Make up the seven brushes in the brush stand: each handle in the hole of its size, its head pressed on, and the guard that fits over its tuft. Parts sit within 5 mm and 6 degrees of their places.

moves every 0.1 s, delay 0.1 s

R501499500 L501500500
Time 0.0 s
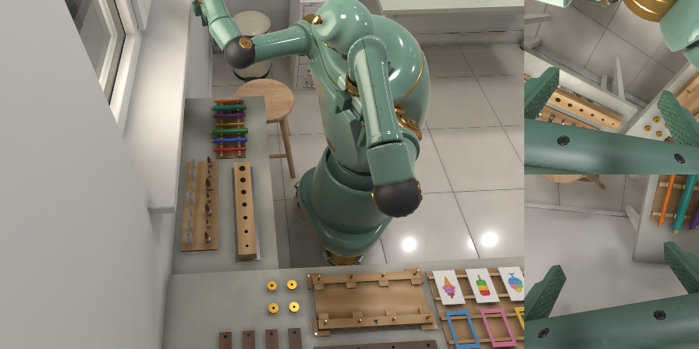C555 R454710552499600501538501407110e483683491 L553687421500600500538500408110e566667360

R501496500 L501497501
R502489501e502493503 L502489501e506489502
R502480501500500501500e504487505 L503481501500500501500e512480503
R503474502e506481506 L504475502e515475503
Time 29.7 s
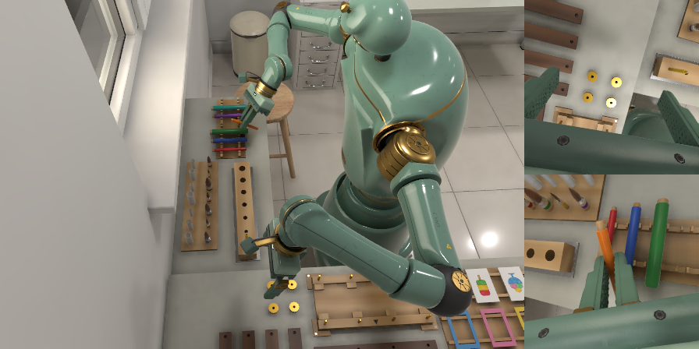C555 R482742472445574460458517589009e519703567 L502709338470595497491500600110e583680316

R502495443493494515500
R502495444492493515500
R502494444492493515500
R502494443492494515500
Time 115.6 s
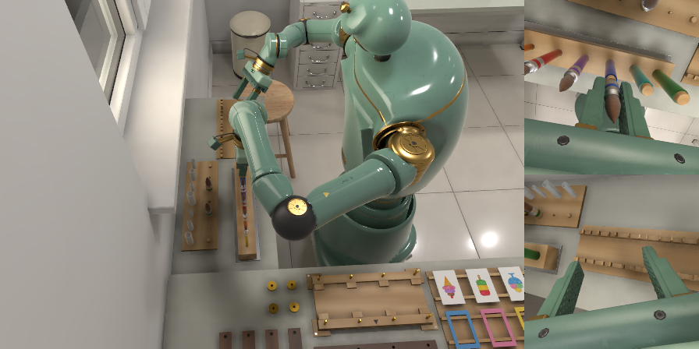C555 R480734492447575461458517589066e539722573 L485730420490599499491500600016e516677352

hold
L500505500
L500510499
L501511499
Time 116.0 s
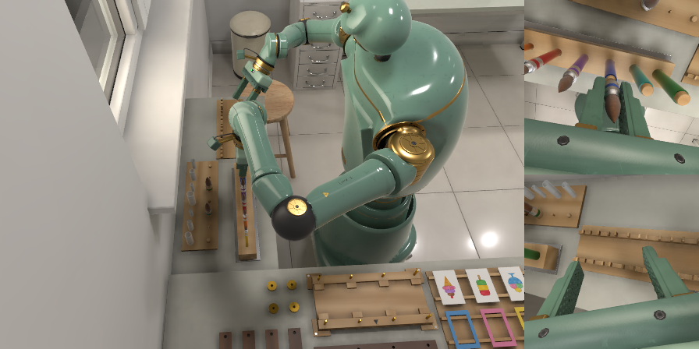C555 R480734492447575461458517589066e539722573 L485731420490599499491500600016e516678352

L501510500
L501510500
L501511500
hold
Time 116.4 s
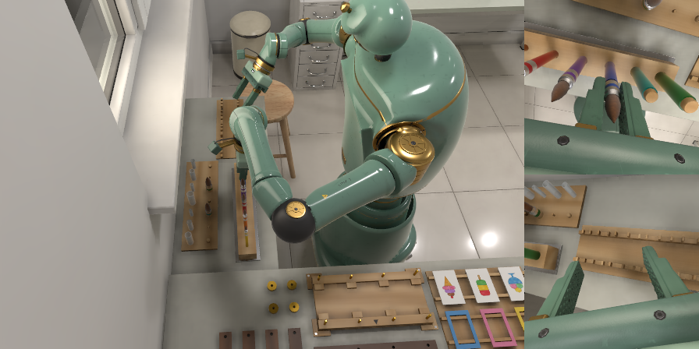C555 R480734492446575461458517589066e539722573 L486735420489599499491500600016e516681352

L501506499
hold
hold
L501503499
L501500499500500499515
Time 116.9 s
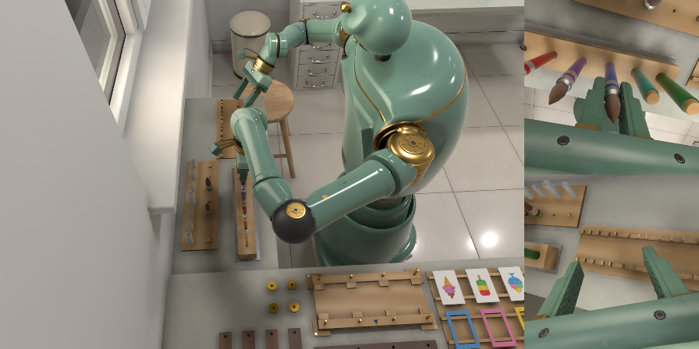C555 R480734492447575461458517589066e539722573 L486735420489599499491500600016e516681352

L500499499500500500513
L500499500
hold
L499499500
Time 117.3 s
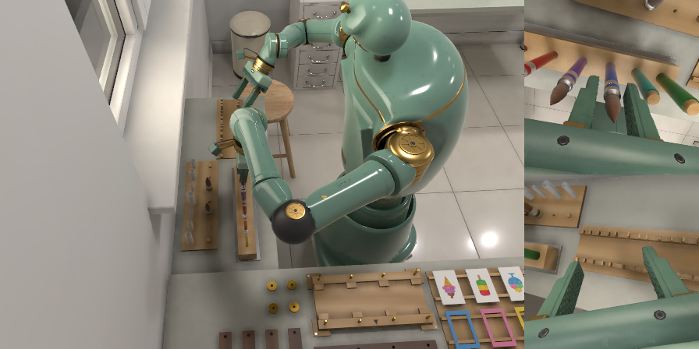C555 R480734492447575461458517589066e539722573 L485735420489599499491500600029e516681352

L490498499
L482497497500500499500
L482501491501501497500
L486506484503501496500
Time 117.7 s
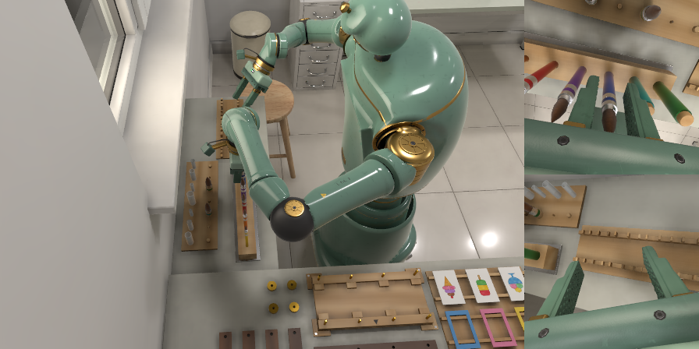C555 R480734492447575461458517589066e539722573 L480735419491600499491500600029e515680353

L489510480503500495500
L490512480503500496500
L488514483501500498500
L484514485
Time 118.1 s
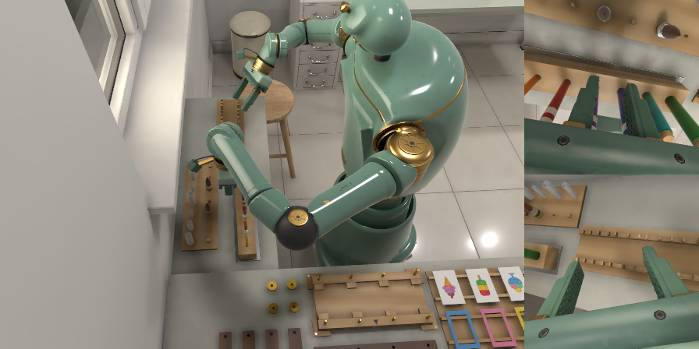C555 R480734492447575461458517589066e539722573 L475740410498600504492496600029e518683349

L480513489498500502500
L478511491498500504500
L477507493497499506500
L479504495497499506500
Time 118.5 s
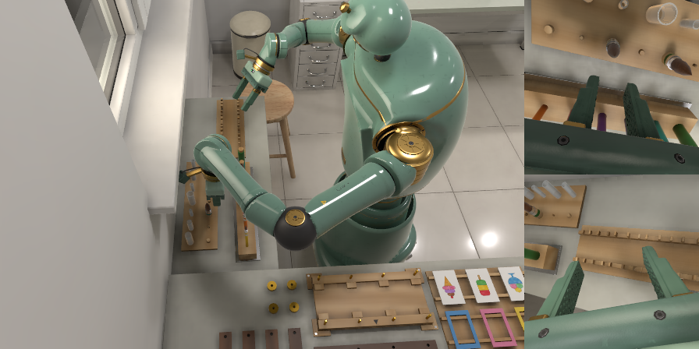C555 R480734492447575461458517589066e539722573 L466745406494600501492498600029e517685350

L488501498498500504500
hold
L500499500
hold
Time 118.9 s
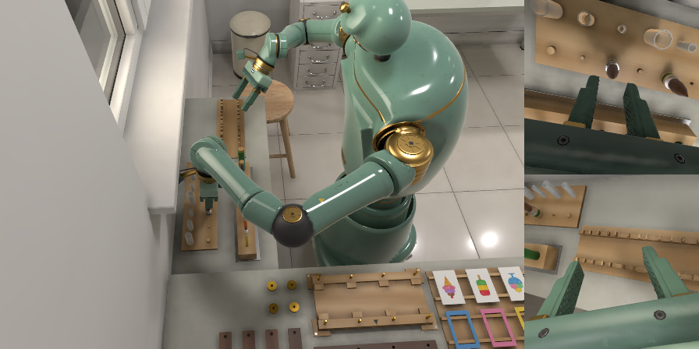C555 R480734492447575461458517589066e539722573 L461746405490599499491500600029e516685352

L500501500
L500510500
L499520500
L497529500
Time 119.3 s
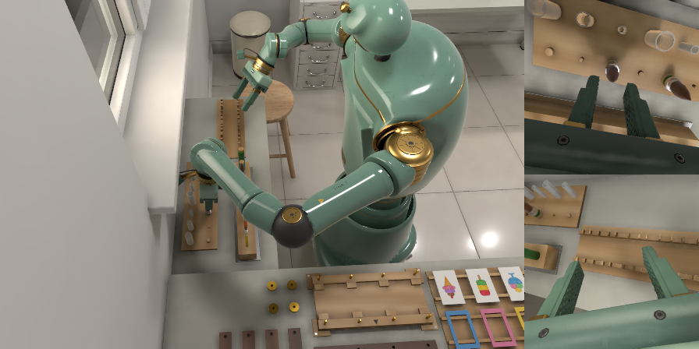C555 R480734492447575461458517589066e539722573 L461749405490599499491500600029e516686352

L496532500
L497529501
L498521500
L499511499
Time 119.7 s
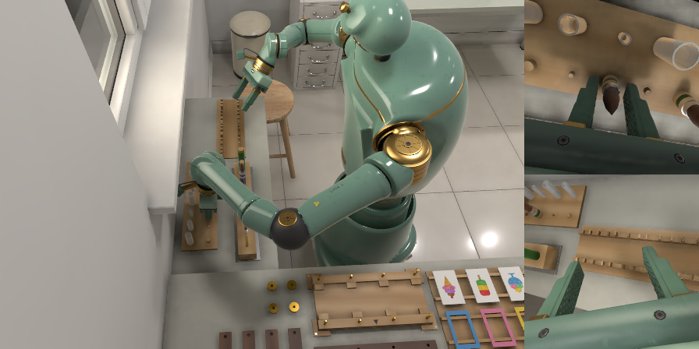C555 R480734492447575461458517589066e539722573 L459763405490600499491500600029e515695355

hold
hold
L501499500500500500471
hold
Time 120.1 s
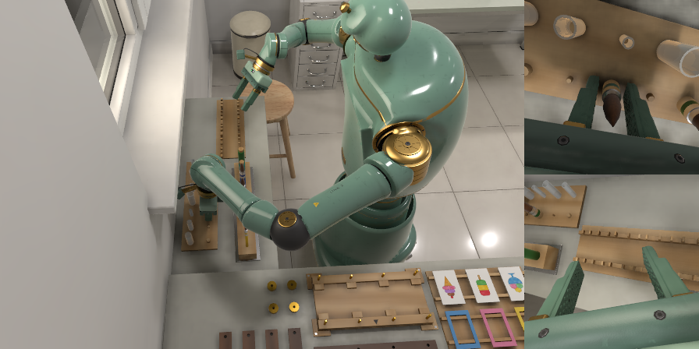C555 R480734492447575461458517589066e539722573 L459764405490599499491500600028e515695355

hold
hold
L501498500
L501490500
L501480502500500501500
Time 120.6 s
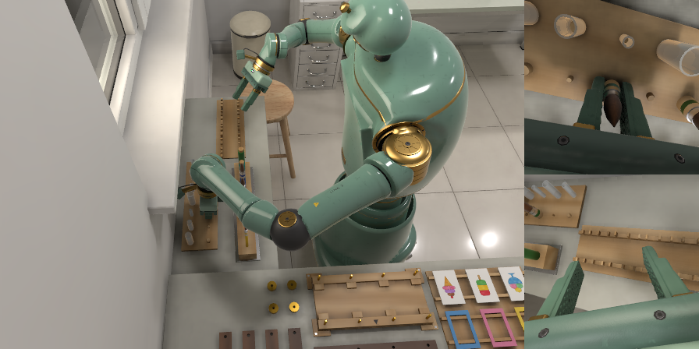C555 R480734492447575461458517589066e539722573 L459763405490599499491500600018e515695355

L504473508500499505500
L508470514500498509500
L511470517500498509500
L512473519500498507500
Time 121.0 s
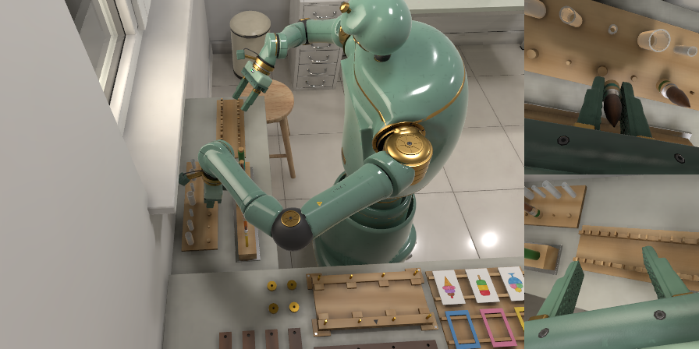C555 R480734492447575461458517589066e539722573 L462750410479598498489499599018e516689352

L510474519500499505500
L508474518
L510475517500500498500
L513476518500501496500
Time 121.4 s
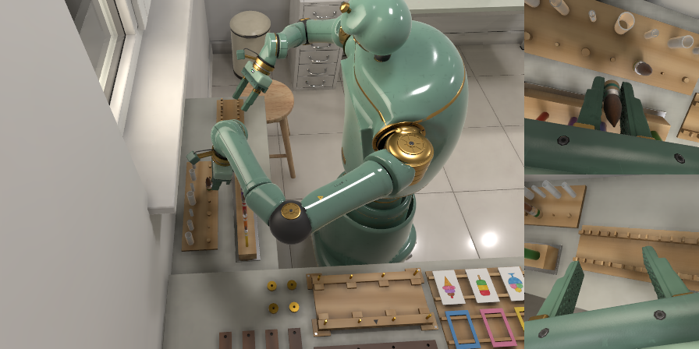C555 R480734492447575461458517589066e539722573 L466739418476597498488499599018e514683355

L519479520500501494500
L525481521500501493500
L527485519500501494500
L527489516500501495500
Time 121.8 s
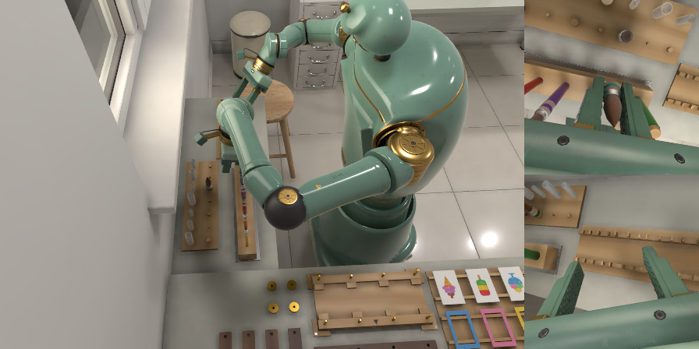C555 R480734492447575461458517589066e539722573 L476731426484599498490500599018e512678360

L525492514500501495500
L521495511500501496500
L512498506501501497500
hold
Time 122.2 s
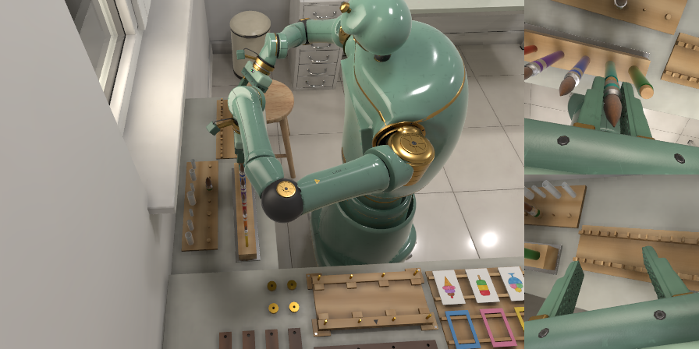C555 R480734492447575461458517589066e539722573 L484728431489599499491500600018e511676362

hold
hold
L500506500
L500512499
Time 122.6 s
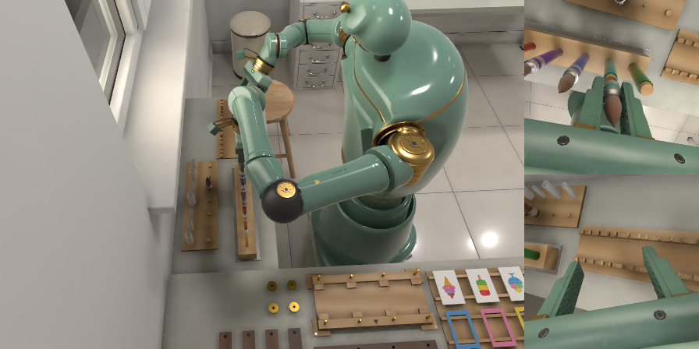C555 R480734492447575461458517589066e539722573 L484729431490599499491500600018e511677362

L500513499
L500510499
L501509500
L501511500
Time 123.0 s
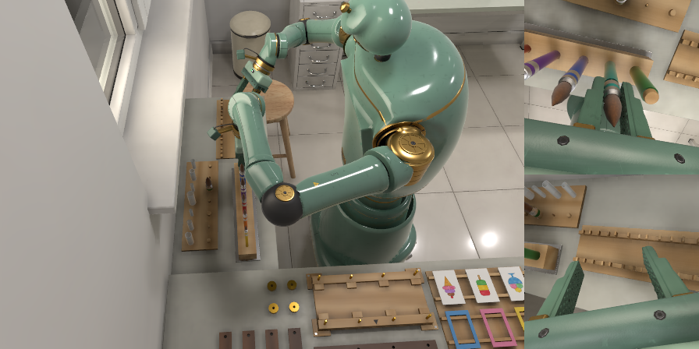C555 R480734492446575461458517589066e539722573 L484734431489599500491500600018e511680361

hold
L500506499
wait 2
L500503500
L500500500499500500515
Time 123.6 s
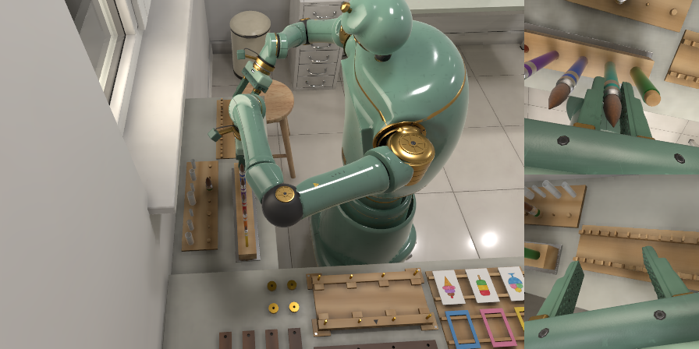C555 R480734492447575461458517589066e539722573 L484734431489599500491499600018e511680361

L500500500499500500513
L501499500500500500500
hold
L499499499
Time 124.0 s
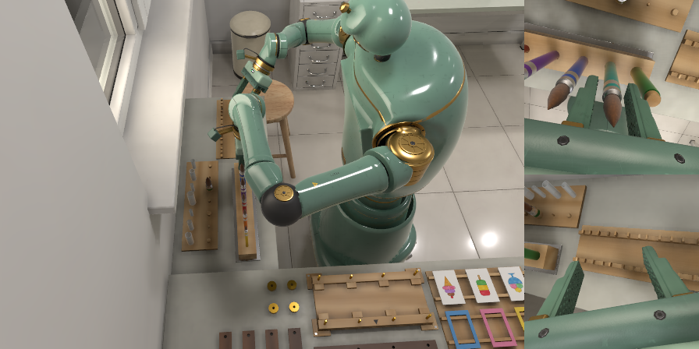C555 R480734492447575461458517589066e539722573 L484735431490599499491500600031e510680362

L489498499
L480496500
L479499507499498499500
L482504514497496499500
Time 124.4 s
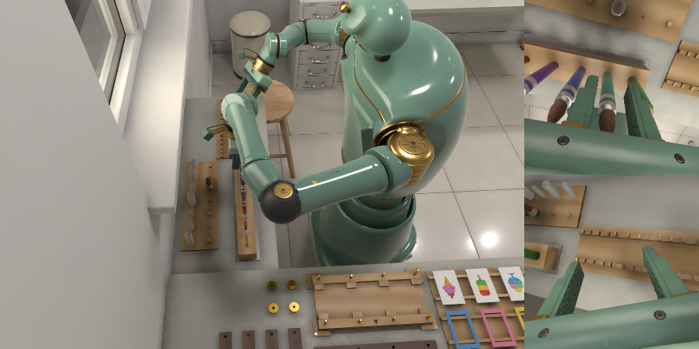C555 R480734492447575461458517589066e539722573 L479734431490599499491500600031e510679363

L486509519497496499500
L489512519498497499500
L488516513499498499500
L486518506
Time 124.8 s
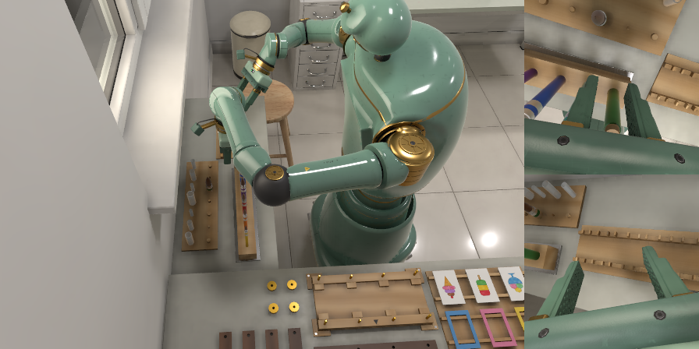C555 R480734492447575461458517589066e539722573 L472738439493600494486505599031e506680374

L485516496
L485513487502501501500
L485508481502502501500
L487504479502503502500
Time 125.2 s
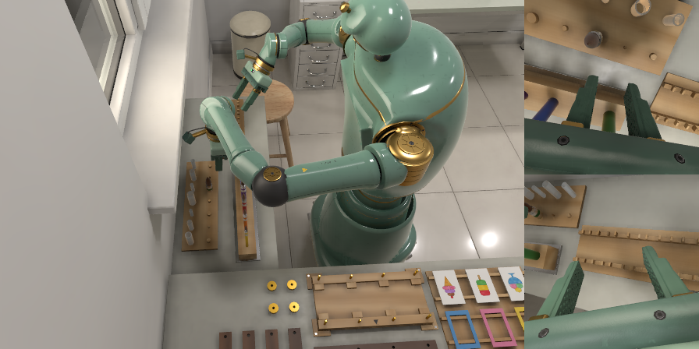C555 R480734492447575461458517589066e539722573 L465745434493600496487503599031e506685375

L488502480502503503500
L488501483502503502500
L493500490501502501500
L498499497
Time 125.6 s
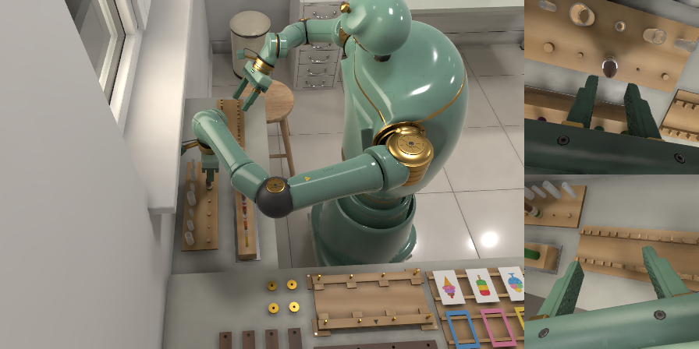C555 R480734492447575461458517589066e539722573 L460746427490600499491500600031e508686369

hold
hold
L499510500
L498522500
L497531499
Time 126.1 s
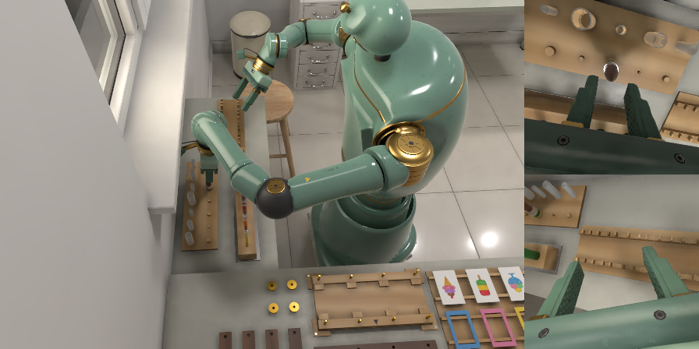C555 R480734492447575461458517589066e539722573 L459749427490599499491500600031e508688370

L497533499
L498528500
L499521500
L499511499
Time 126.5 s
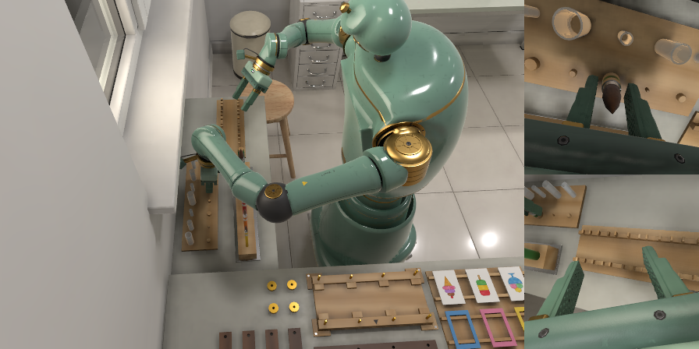C555 R480734492447575461458517589066e539722573 L458761427490600499491501600031e508694372

hold
hold
L501499500500500501469
hold
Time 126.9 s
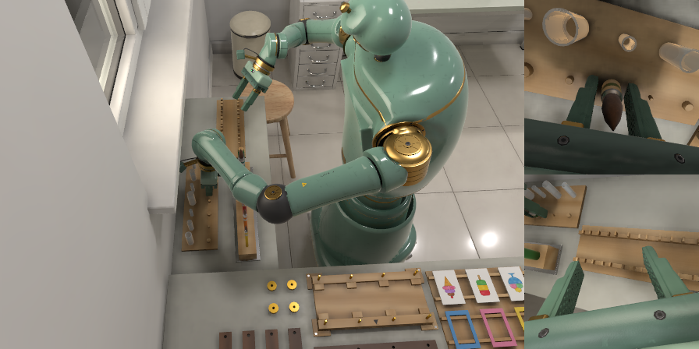C555 R480734492447575461458517589066e539722573 L458764427490599499491500600031e508696372

hold
hold
L500498500
L500490500
L502481502
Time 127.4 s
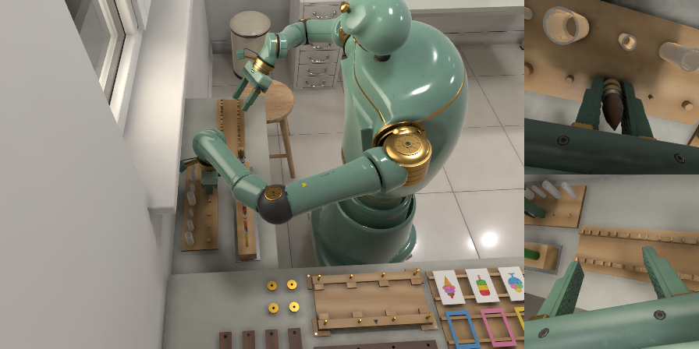C555 R480734492447575461458517589066e539722573 L458764427489599499491500600020e508696372

L506474509
L511471518500499499500
L515473524499498499500
L518475525
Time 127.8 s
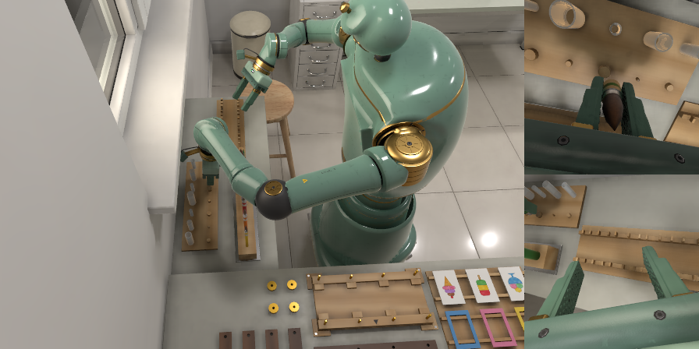C555 R480734492447575461458517589066e539722573 L461752432489599499490500600020e506689374

L520475523
L521473518500500500500
L521471512
L521469507
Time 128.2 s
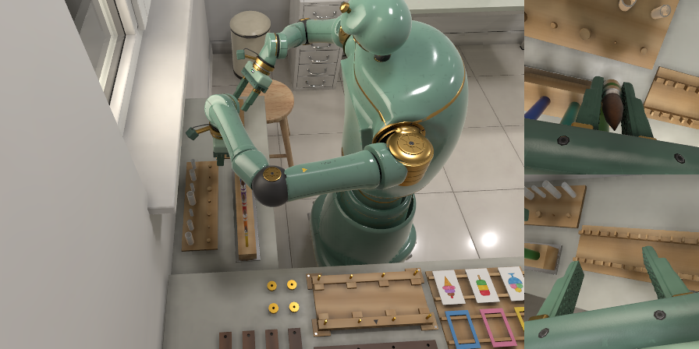C555 R480734492447575461458517589066e539722573 L468742441489599498489501599020e505684376

L523469502501501500500
L524472500
L523482499500501499500e502494494
L520492499
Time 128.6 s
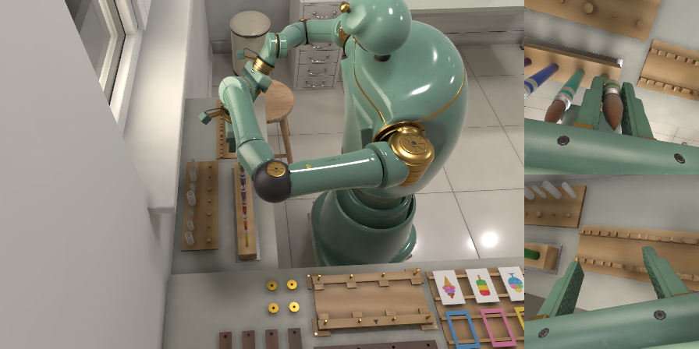C555 R480734492447575461458517589066e539722573 L479728442488599499490500600020e506676373

L512498499
hold
hold
hold
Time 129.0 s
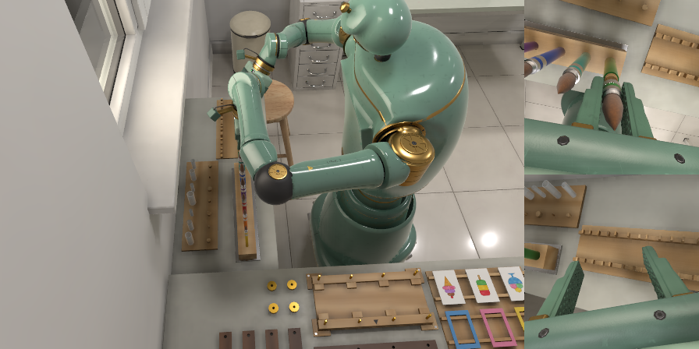C555 R480734492447575461458517589066e539722573 L484728442489599498491501600020e507676372

L500505500
L500511500501501500500
L500513500
L501511499
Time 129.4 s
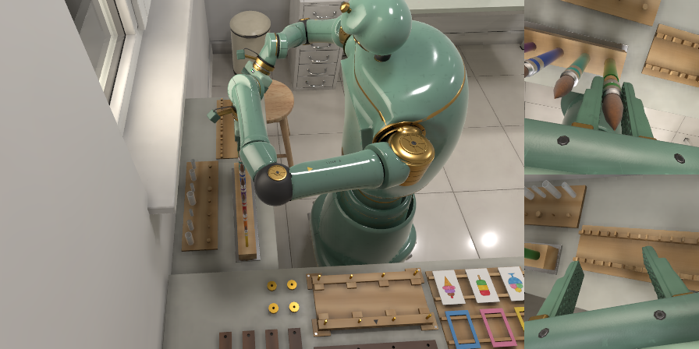C555 R480734492447575461458517589066e539722573 L483730442490599499491500600020e507678372

L501510500
L501511500
L500509499
hold
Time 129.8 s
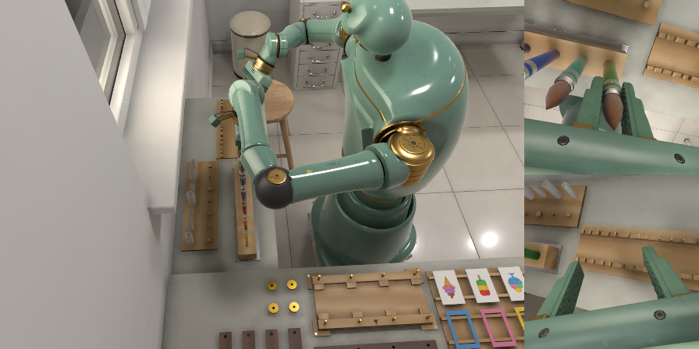C555 R480734492447575461458517589066e539722573 L484734442489599500492500600020e507680372

hold
L500503499
L500500499499500499514
L500500499500499499511
hold
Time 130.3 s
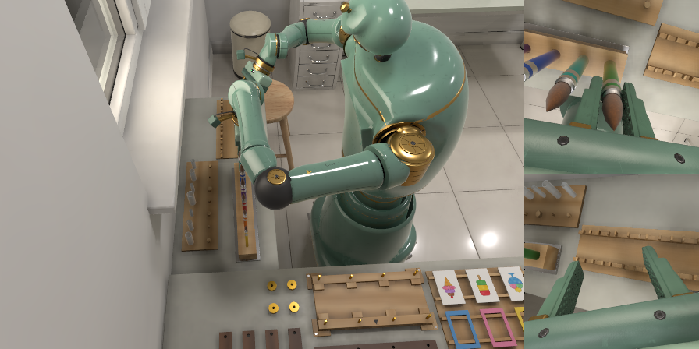C555 R480734492447575461458517589066e539722573 L483734442490599499492500600034e507680372

L501498500500500501500
L499498500
L489497499
L479496497
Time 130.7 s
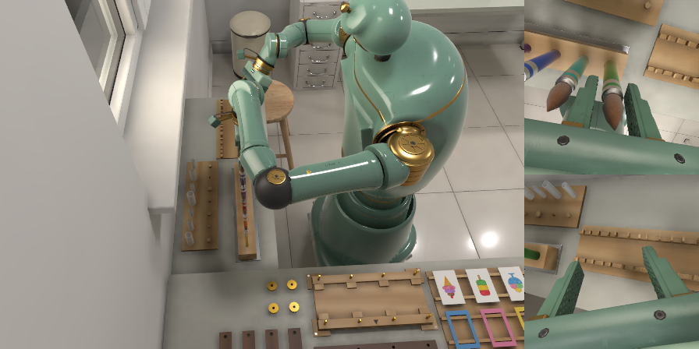C555 R480734492447575461458517589066e539722573 L483733442489599499491500600031e507680372

L475497489500500502500
L474499481500499505488
L476501476500499508500
L479505474500499508500
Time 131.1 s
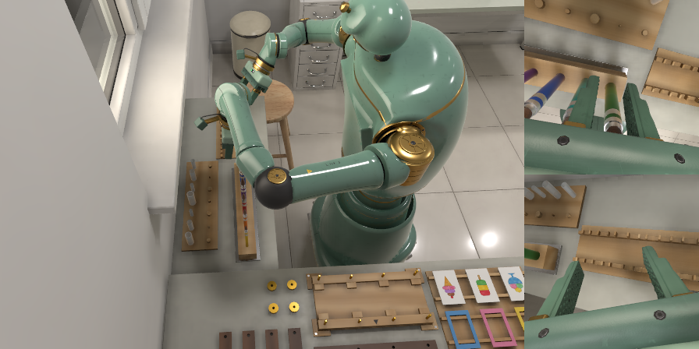C555 R480734492447575461458517589066e539722573 L473733437486599499491500600018e507679370

L483510472500499509500
L486514472499500509500
L488517473499500509500
L489520474499500509500
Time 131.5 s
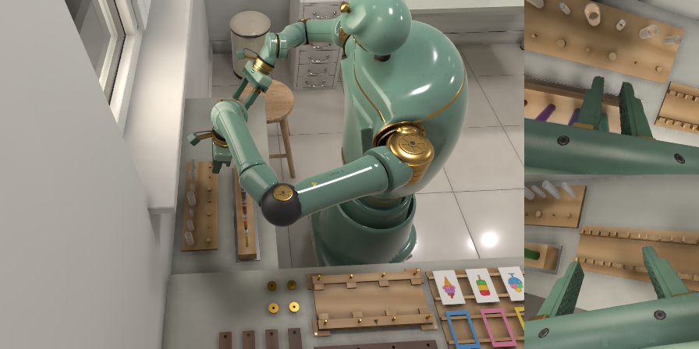C555 R480734492447575461458517589066e539722573 L464738424472596498490499599019e512683359

L489520475499500508500
L487519476499500507500
L483518476499500505500
L481517475499501504500
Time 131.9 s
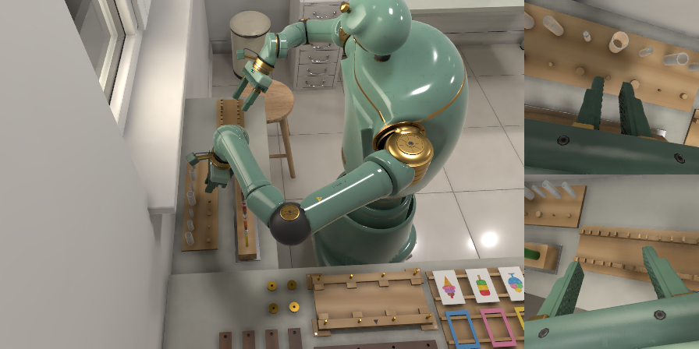C555 R480734492447575461458517589066e539722573 L458747413462592497490499600019e516689352

L481514477499501503500
L484509482
L491504490500500502500
hold
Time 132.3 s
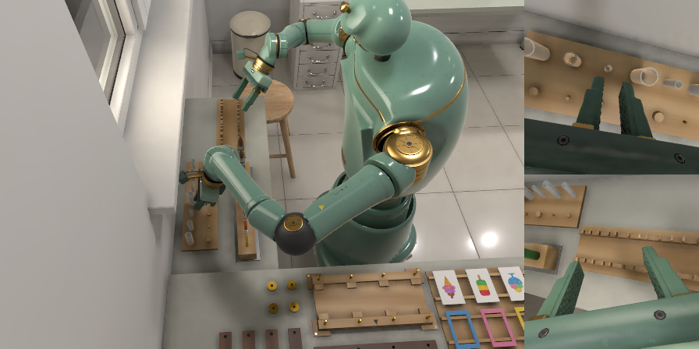C555 R480734492447575461458517589066e539722573 L451752405459591496491500600019e518691350

hold
hold
L496511499
L491521499
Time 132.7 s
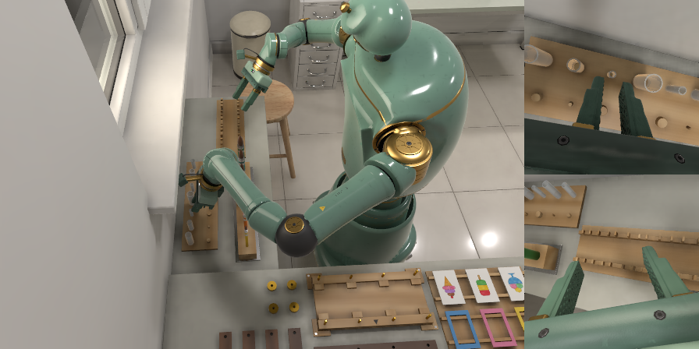C555 R480734492447575461458517589066e539722573 L450752404458591497491500600019e518692350

L490523500
L491518500
L495510499
L499503500
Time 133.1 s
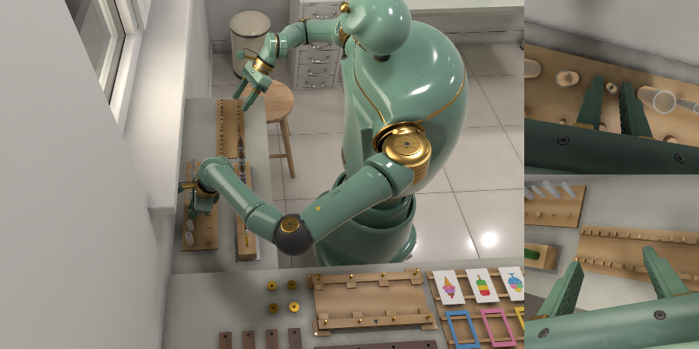C555 R480734492447575461458517589066e539722573 L446761404458591496491500600019e517697353

hold
L501499500500500500481
hold
hold
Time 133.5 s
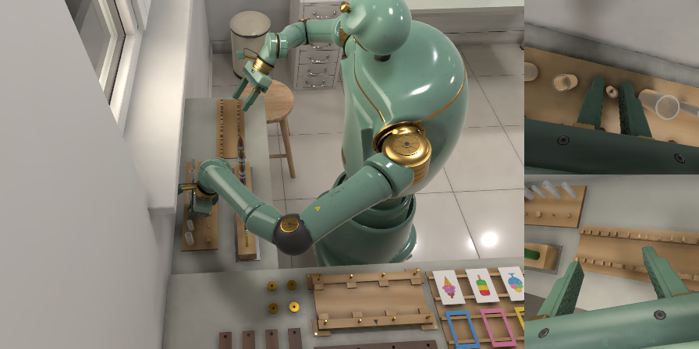C555 R480734492447575461458517589066e539722573 L446762404458591497491500600008e517697353

hold
L500498500
L500491500
L503482500
L515475501
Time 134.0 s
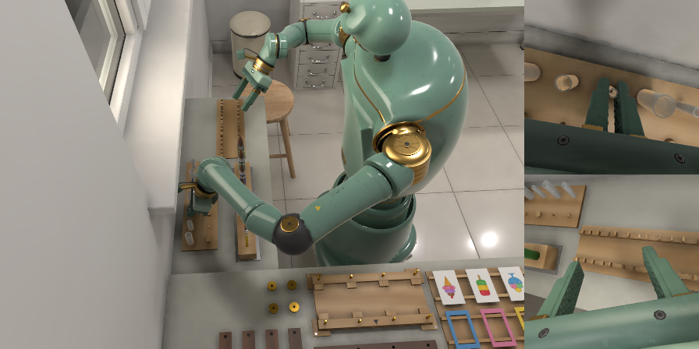C555 R480734492447575461458517589066e539722573 L446758404458591497491500600008e517695352

L527472501
L533469493
L533467482
L530467473
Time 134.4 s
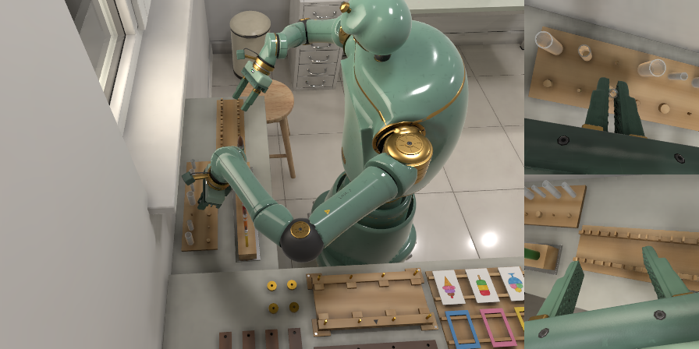C555 R480734492447575461458517589066e539722573 L457747402457590497491500600008e521690346

L527468468
L525469466
L524469466
L524469465
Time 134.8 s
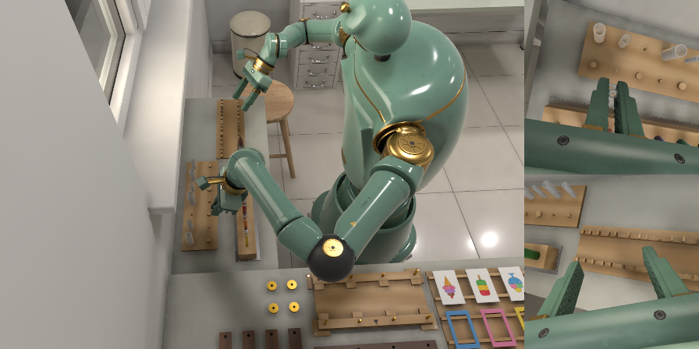C555 R480734492447575461458517589066e539722573 L469733388457590497491499600008e533682333

L525470467
L528478474
L531488483
L529496492
